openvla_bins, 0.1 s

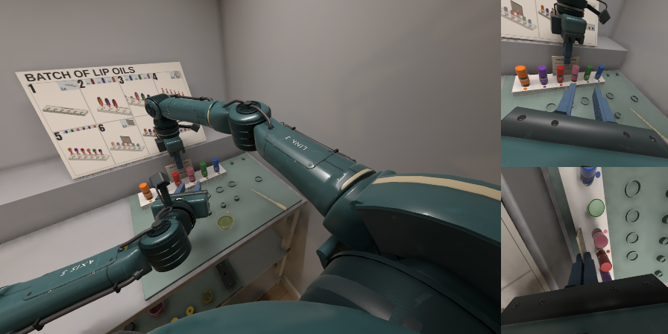R -258 -8 605, 0 79 61, 57 50 -65, 2. L -167 56 464, -16 -33 93, 99 -10 13, 32. Base. Head -37 38. Camera 456, 0 -79 -61

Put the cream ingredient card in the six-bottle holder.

128 128 128 128 128 128 28 128 128 128 128 128 128 74 128 128 128 128 128
